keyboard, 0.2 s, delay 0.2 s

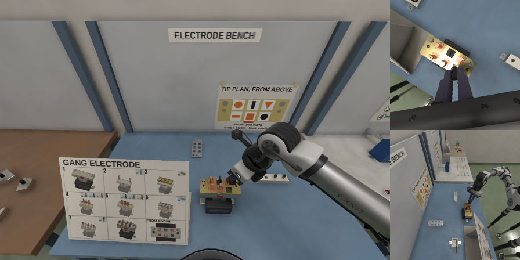R 129 424 283, -21 95 25, 74 -1 67, 11. Base. Camera 629, 0 63 78, 100 0 0

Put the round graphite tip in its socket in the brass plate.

> f10 x11
